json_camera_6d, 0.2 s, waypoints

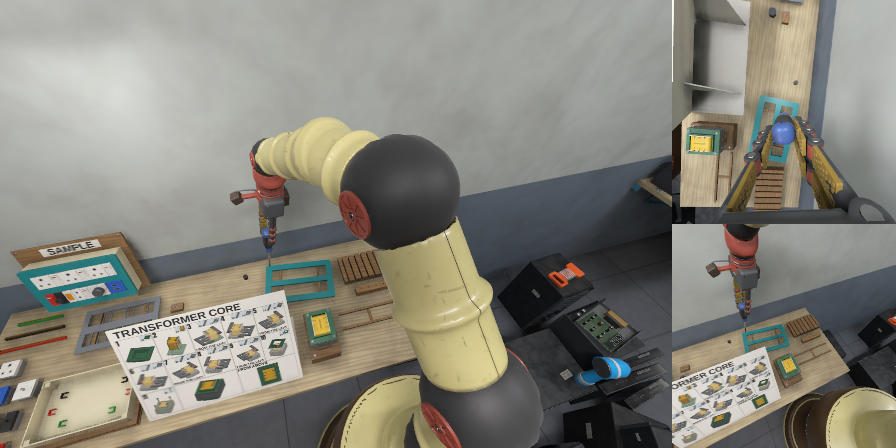R -194 29 819, -18 63 75, -38 -75 54, 31. Base. Camera 1687, 0 -66 -75
{"arm": {"position": [-0.194, 0.029, 0.819], "rotation": [-0.907, 0.190, -0.377, -0.381, -0.752, 0.538], "gripper": 0.031}, "base": [0.000, 0.000, 0.000]}

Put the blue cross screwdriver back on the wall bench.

{"arm": {"position": [-0.223, 0.033, 0.831], "rotation": [-0.908, 0.110, -0.405, -0.333, -0.777, 0.535], "gripper": 0.025}, "base": [0.000, 0.000, 0.000]}
